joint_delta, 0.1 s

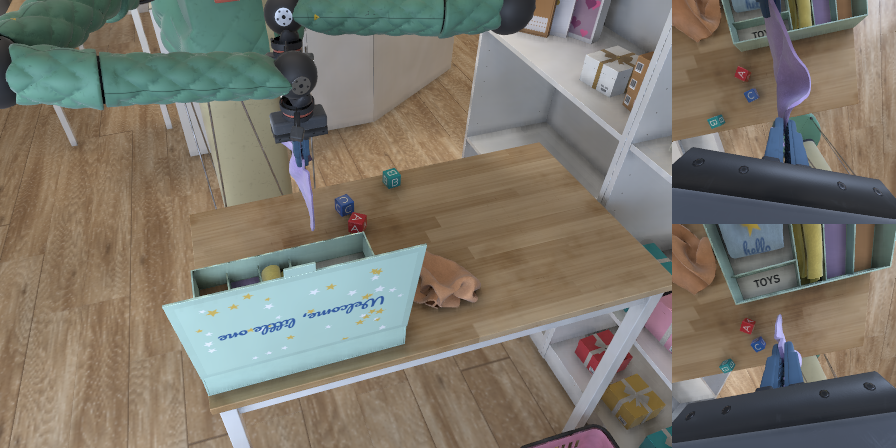R joints 95 35 -104 122 -90 79 95, 597 -40 279, -6 0 -100, -15 -99 1, 4. L joints 82 32 -89 144 72 -93 78, 440 0 317, 17 -9 -98, -55 -83 -2, 4. Torso joints 835. Base. Camera 1492 -335 962, -67 28 -68, 42 91 -4

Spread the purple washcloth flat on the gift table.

R508497495519451497530501 L487488493505474478603496 B500500500
